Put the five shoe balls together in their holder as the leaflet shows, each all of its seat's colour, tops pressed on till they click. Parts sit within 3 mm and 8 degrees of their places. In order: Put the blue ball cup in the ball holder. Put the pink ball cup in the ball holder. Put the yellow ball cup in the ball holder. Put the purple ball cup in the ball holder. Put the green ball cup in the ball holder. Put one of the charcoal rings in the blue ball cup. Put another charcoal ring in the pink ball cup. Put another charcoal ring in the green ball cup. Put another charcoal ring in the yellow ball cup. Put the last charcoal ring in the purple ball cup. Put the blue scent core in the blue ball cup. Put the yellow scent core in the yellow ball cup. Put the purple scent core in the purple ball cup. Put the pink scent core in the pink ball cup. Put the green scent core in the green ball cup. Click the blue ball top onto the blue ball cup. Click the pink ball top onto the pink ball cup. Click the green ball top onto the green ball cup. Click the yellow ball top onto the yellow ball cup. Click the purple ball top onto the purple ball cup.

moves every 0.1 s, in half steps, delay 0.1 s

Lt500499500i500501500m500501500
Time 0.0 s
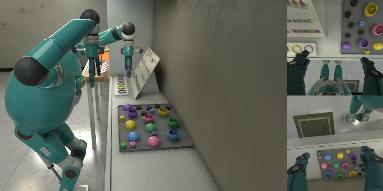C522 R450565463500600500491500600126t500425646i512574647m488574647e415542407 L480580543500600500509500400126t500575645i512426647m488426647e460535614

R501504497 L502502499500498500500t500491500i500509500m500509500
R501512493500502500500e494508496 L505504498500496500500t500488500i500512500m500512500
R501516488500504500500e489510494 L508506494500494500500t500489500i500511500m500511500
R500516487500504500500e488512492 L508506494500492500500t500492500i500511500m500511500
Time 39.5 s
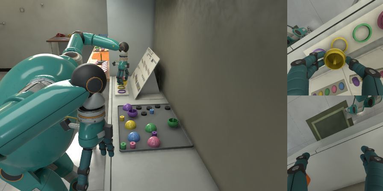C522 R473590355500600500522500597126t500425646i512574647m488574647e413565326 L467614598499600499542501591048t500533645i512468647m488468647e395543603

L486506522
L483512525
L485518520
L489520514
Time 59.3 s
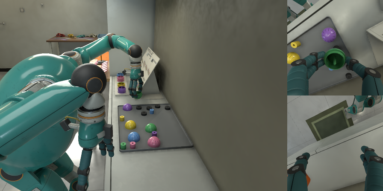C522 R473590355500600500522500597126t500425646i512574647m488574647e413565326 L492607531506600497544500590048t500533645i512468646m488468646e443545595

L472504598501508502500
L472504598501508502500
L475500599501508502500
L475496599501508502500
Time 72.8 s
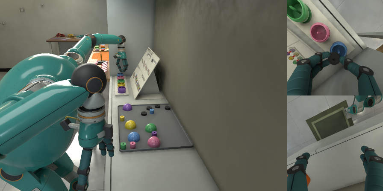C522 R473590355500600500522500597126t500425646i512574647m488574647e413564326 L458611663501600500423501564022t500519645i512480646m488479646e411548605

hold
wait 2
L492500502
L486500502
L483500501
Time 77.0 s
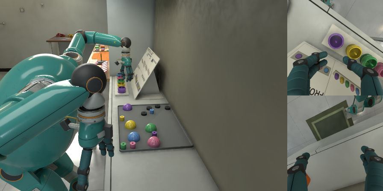C522 R473590355500600500522500597126t500425646i512574647m488574647e413565326 L474606584501600500445501584038t500528645i512473646m488473646e403542603

L522500428500538500500
L528498428500536500500
L534498430500536500500
L536500429498538501500e571502492
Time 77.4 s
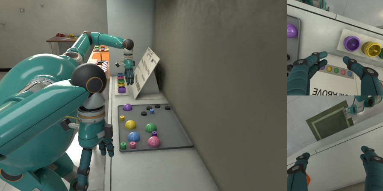C522 R473590355500600500522500597126t500425646i512574647m488574647e413565326 L480605568501600500471500596038t500528645i512473646m488473646e415544603

L534502430498536501500e571500487
L535500433500536500500e573500482
L538500434500536500500
L543498434500536500500
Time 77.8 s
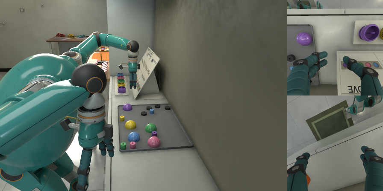C522 R473590355500600500522500597126t500425646i512574647m488574647e413565326 L488606553500600500499500600038t500528645i512473646m488473646e432544599

L545502435500538500500
L546500437499538498500
L547498439499536498500
L549500443500536500500
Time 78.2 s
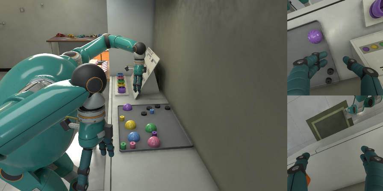C522 R473590355500600500522500597126t500425646i512574647m488574647e413565326 L498605539500600500528500596038t500528645i512473646m488473646e448546592

L549504444500536500500
L547524448499534498500
L541542455499528498500
L528550474500518500500
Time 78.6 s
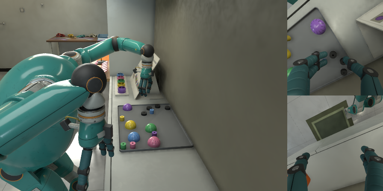C522 R473590355500600500522500597126t500425646i512574647m488574647e413565326 L508609527500600500552500585038t500528645i512473646m488473646e461550583

L513546490500508500500e515514489
L504528498
hold
hold
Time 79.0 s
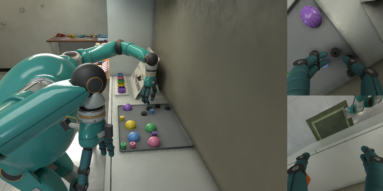C522 R473590355500600500522500597126t500425646i512574647m488574647e413565326 L511617524499600500557501582038t500528645i512473646m488473646e463552581

hold
hold
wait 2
L501516502
L501530502
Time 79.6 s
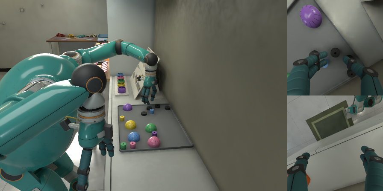C522 R473590355500600500522500597126t500425646i512574647m488574647e413565326 L511618524500600500557500582038t500528645i512473646m488473646e463553582

L501536502
L501534502
L500526504
L500518504
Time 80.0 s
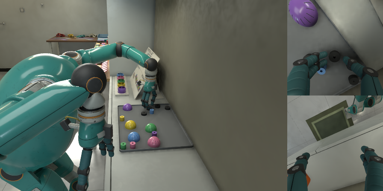C522 R473590355500600500522500597126t500425646i512574647m488574647e413565326 L511625525500600500557500582038t500528645i512473646m488473646e464556582

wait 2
L500500500
hold
Lt500496500i500503500m500504500
L500502500t500495500i500504500m500505500
L500504500t500495500i500504500
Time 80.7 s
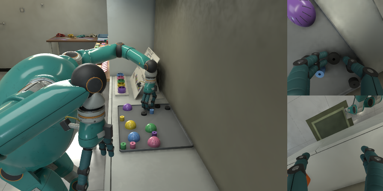C522 R473590355500600500522500597126t500425646i512574647m488574647e413565326 L511626525500600500557500582036t500527645i512474646m488474646e464557582

L500504500t500495500i500504500m500505500
L500504500t500495500i500504500m500505500
Lt500495500i500504500m500505500
L500504500t500498500i500504500m500505500
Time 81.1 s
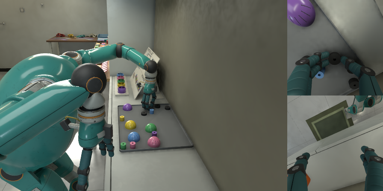C522 R473590355500600500522500597126t500425646i512574647m488574647e413565326 L511627525500600500557500582026t500521646i512478646m488479647e464557582

Li500500501m500501500
L499502498500500500500t500495498i500502499m500503499
Lt500491497i500505498m500506498
Lt500489496i500507497m500507497
L500488500t500490497i500506498
L499472498i500506498m500507498
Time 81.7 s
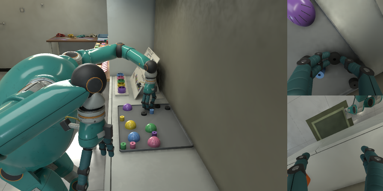C522 R473590355500600500522500597126t500425646i512574647m488574647e413565326 L511627525500600500557500582022t500520645i512480646m488481646e464557582

L500456500
L499452503m500508498
L499470503
hold
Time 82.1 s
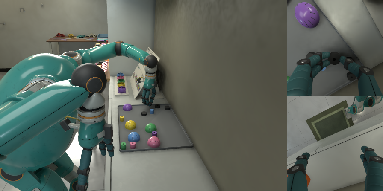C522 R473590355500600500522500597126t500425646i512574647m488574647e413565326 L511618525500600500557500582022t500519645i512480646m488481646e463553582

L500500500
hold
L500496500
L496478502
L490458507500502500500
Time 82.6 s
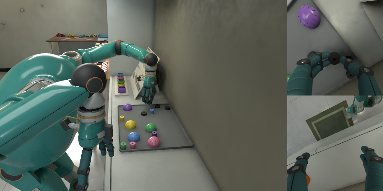C522 R473590355500600500522500597126t500425646i512574647m488574647e413565326 L511616525500600500557500582022t500520645i512480646m488481646e462552582

L469452523
L447456542500504500500
L433472559500506500500
L431490571500506500500
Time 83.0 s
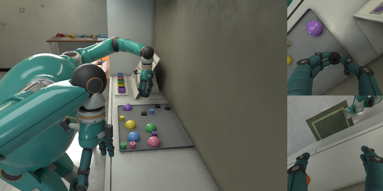C522 R473590355500600500522500597126t500425646i512574647m488574647e413565326 L502607532501600500559500581022t500519645i512480646m488481646e451548591

L435498578501506502500
L441496582499506503500
L445496587498506501500
L449496590500506500500
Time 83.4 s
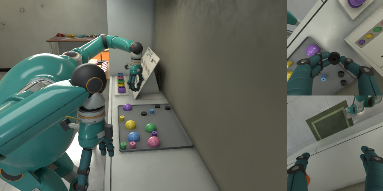C522 R473590355500600500522500597126t500425646i512574647m488574647e413565326 L488606550500600499563500578022t500519645i512480646m488481646e429546601

L456498591501506502500
L465502595501506502500
L470504602500506500500
L472502603500506500500
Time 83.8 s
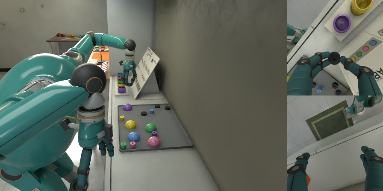C522 R473590355500600500522500597126t500425646i512574647m488574647e413565326 L479606571500600499566501575022t500519645i512480646m488481646e409543603

L478502605500506500500
L480502606502506499500e457500498
L481502608503506501500
L482498605500506500500
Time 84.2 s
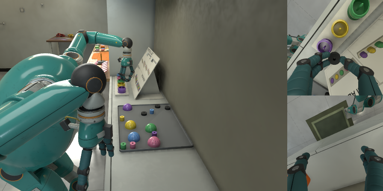C522 R473590355500600500522500597126t500425646i512574647m488574647e413565326 L474606594500600499570500572022t500519645i512480646m488481646e399542603

L479498604500506500500
L480498600502506499500
L473500600503506501500
L469502600501506502500
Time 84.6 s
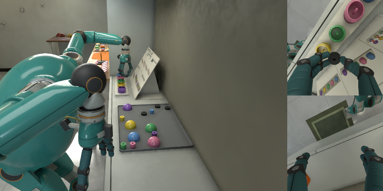C522 R473590355500600500522500597126t500425646i512574647m488574647e413565326 L469606617500600498573501569022t500519645i512480646m488481646e396542602

L462506590500506500500
L458510576502506499500
L465514558502504499500
L478520539
